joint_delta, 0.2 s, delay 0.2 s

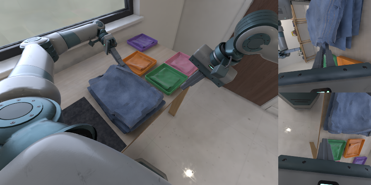R joints 92 22 -78 119 -89 81 -70, 490 47 200, 7 33 -94, 20 92 34, 0. L joints 68 65 -71 69 140 -101 -12, 538 418 125, -28 -82 -50, 16 48 -86, 8. Torso joints 644. Base. Head 32 52. Camera 120 42 562, 53 32 -79, 52 -85 0

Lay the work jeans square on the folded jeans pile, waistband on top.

L495496503484516488493496 B500500500
